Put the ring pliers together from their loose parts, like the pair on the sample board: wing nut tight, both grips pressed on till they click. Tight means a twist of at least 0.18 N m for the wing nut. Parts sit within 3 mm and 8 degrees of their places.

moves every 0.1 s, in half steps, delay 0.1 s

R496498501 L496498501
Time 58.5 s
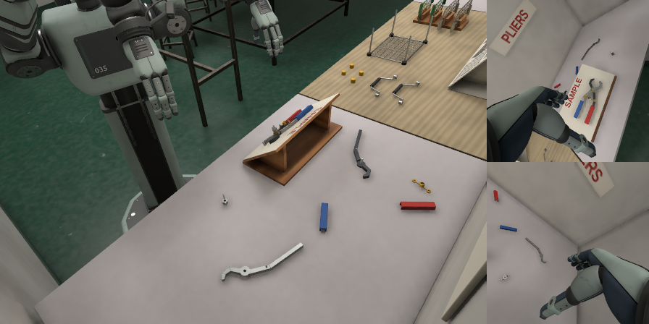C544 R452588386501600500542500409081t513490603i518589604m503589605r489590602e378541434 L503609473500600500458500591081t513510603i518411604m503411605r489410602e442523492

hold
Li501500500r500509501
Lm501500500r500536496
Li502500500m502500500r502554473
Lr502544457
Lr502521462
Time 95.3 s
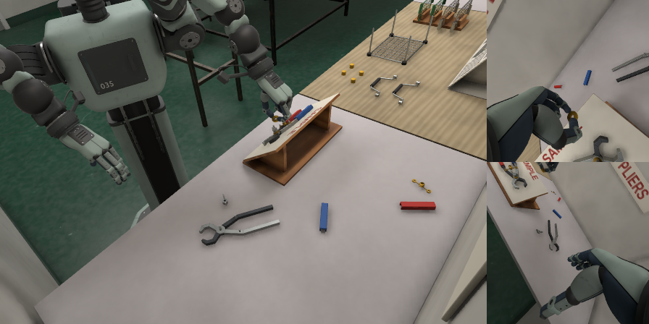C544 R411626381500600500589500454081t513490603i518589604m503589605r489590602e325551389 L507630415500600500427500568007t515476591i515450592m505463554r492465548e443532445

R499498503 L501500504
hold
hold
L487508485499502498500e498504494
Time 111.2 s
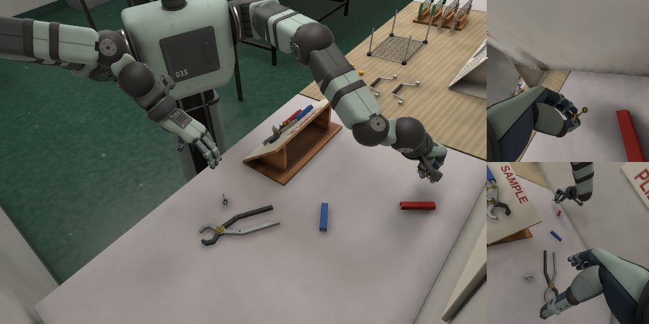C544 R461626387500600500589500454081t513490603i518589604m503589605r489590602e375551395 L594658389507600504414508450005t512471604i520452605m505454604r492465549e527587424

hold
hold
hold
L484496503500510500500
L468494497500524500500
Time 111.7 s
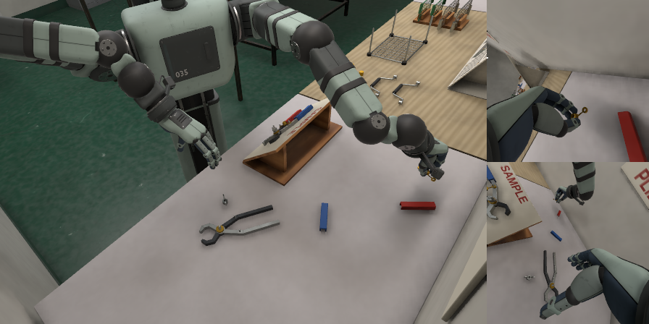C544 R461626387500600500589500454081t513490603i518589604m503589605r489590602e375551395 L594657389507600504414508450005t512471604i520452605m505454604r492465548e527586424

L443490493500542500500
L424488486500556500500
L413486483499564503500
L411488482501566502500
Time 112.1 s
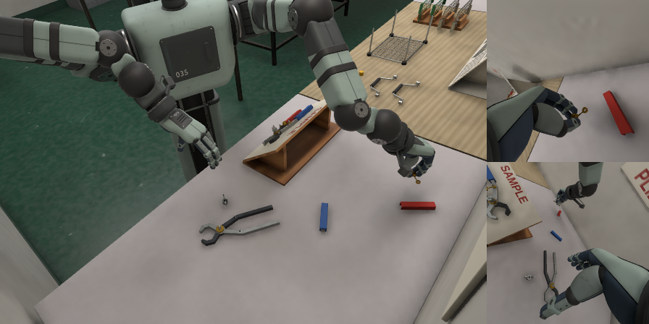C544 R461626387500600500589500454081t513490603i518589604m503589605r489590602e375551395 L583656386508600502403508477005t512471604i520452605m505454604r492465548e526570428

L413488483501566502500
L413488483501566502500
L413488483500566500500
L412490481500566500500
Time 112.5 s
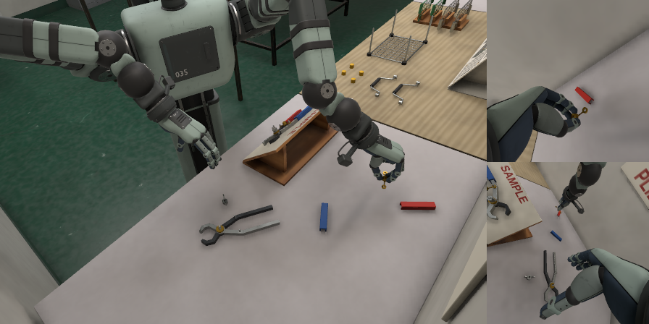C544 R461626387500600500589500454081t513490603i518589604m503589605r489590602e375551395 L564653382508600498404508526005t512471604i520452605m505454604r492465548e521555433

L414490481501564502500
L414490481501564502500
L415492483501566502500
L415494483499566503500
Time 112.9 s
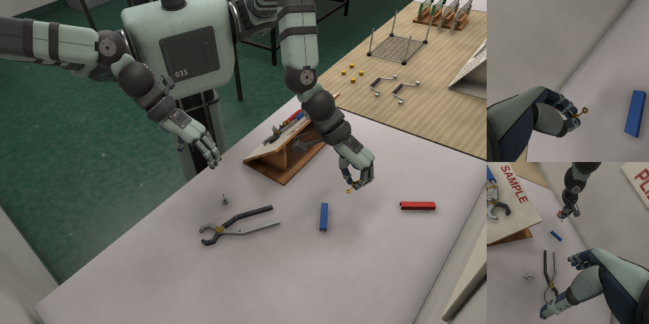C544 R461626387500600500589500454081t513490603i518589604m503589605r489590602e375551395 L545651377506600495427508568005t512471604i520452605m505454604r492465548e518548437

L414496481499566503500
L414498481501566502500
L414502481501566502500
L414506481501566502500
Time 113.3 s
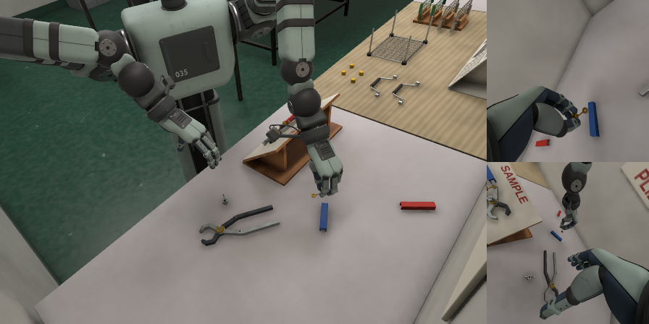C544 R461626387500600500589500454081t513490603i518589604m503589605r489590602e375551395 L526650373503600493468508594005t512471604i520452605m505454604r492465548e518546440

L414508481501566502500
L414508481501566502500
L414508481501568502500
L414508481499568503500
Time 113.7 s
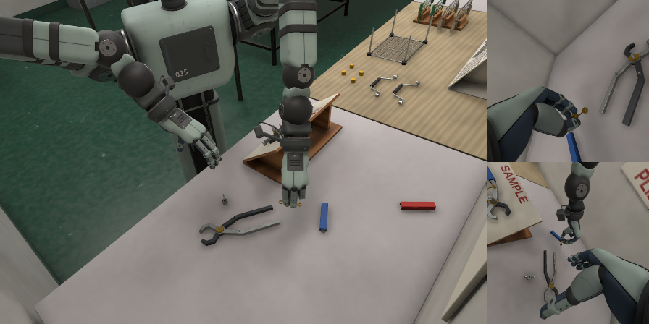C544 R461626387500600500589500454081t513490603i518589604m503589605r489590602e375551395 L508652368499600493516508598005t512471604i520452605m505454604r492465548e520549438

L414508481499566503500
L414508481500566500500
L414508479500566500500
L417508482501564502500
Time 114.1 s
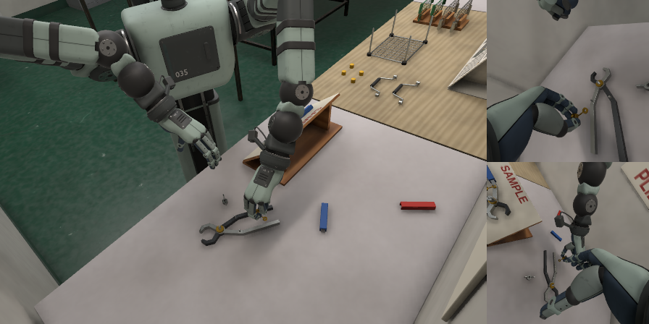C544 R461626387500600500589500454081t513490603i518589604m503589605r489590602e375551395 L489654363495600494561508579005t512471604i520453605m505454604r492465548e517556431

L432510492501556502500
L454510506499546503500t500494498m500501500r500499500
L492514528499528503500
L526520542500512500500
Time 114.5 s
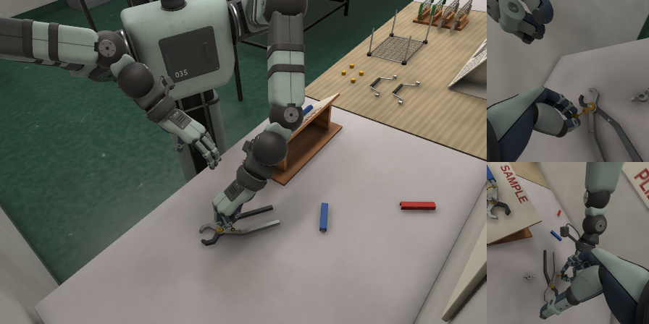C544 R460626387500600500589500454081t513490603i518589604m503589605r489590602e375551395 L474656361493600496588508547005t512471604i520453605m505454604r492465548e513566425

L530526535
L514528517
L504518505
L501506502500500500500m500503499
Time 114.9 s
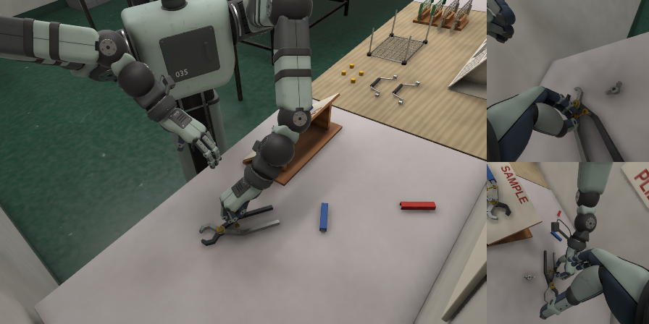C544 R461626387500600500589500454081t513490603i518589604m503589605r489590602e375551395 L478661367493600497590508542005t512470604i520453605m505453605r492464548e515567425

hold
hold
hold
hold
